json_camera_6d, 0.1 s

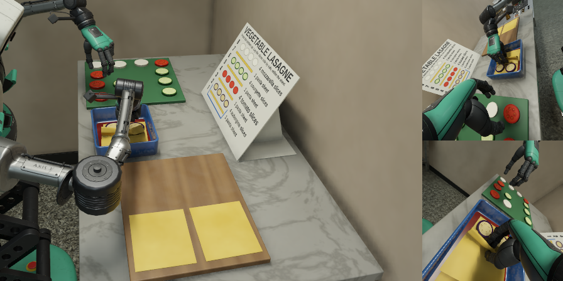R -263 -32 1302, -7 82 57, -23 -57 79, 10, tips 15 31 124, 24 56 126, 6 56 126, -10 40 66, -21 39 59. L -374 -239 1430, -5 82 57, -79 -38 48, 61, tips 15 -8 124, 24 -85 125, 6 -85 125, -10 -40 66, -21 -40 59. Base. Camera 771, 6 -82 -57
{"right": {"position": [-0.263, -0.032, 1.302], "rotation": [-0.970, 0.079, -0.228, -0.232, -0.567, 0.790], "gripper": 0.010, "thumb": [0.015, 0.031, 0.124], "index": [0.024, 0.056, 0.126], "middle": [0.006, 0.056, 0.126], "ring": [-0.010, 0.040, 0.066], "little": [-0.021, 0.039, 0.059]}, "left": {"position": [-0.374, -0.239, 1.430], "rotation": [-0.607, 0.422, -0.673, -0.793, -0.380, 0.476], "gripper": 0.061, "thumb": [0.015, -0.008, 0.124], "index": [0.024, -0.085, 0.125], "middle": [0.006, -0.085, 0.125], "ring": [-0.010, -0.040, 0.066], "little": [-0.021, -0.040, 0.059]}, "base": [0.000, 0.000, 0.000]}

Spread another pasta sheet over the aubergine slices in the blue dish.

{"right": {"position": [-0.263, -0.032, 1.302], "rotation": [-0.970, 0.079, -0.228, -0.232, -0.567, 0.790], "gripper": 0.000, "thumb": [0.015, 0.036, 0.124], "index": [0.024, 0.050, 0.126], "middle": [0.006, 0.050, 0.126], "ring": [-0.010, 0.040, 0.066], "little": [-0.021, 0.039, 0.059]}, "left": {"position": [-0.374, -0.239, 1.430], "rotation": [-0.607, 0.422, -0.673, -0.793, -0.380, 0.476], "gripper": 0.062, "thumb": [0.015, -0.008, 0.124], "index": [0.024, -0.085, 0.125], "middle": [0.006, -0.085, 0.125], "ring": [-0.010, -0.040, 0.066], "little": [-0.022, -0.040, 0.058]}, "base": [0.000, 0.000, 0.000]}
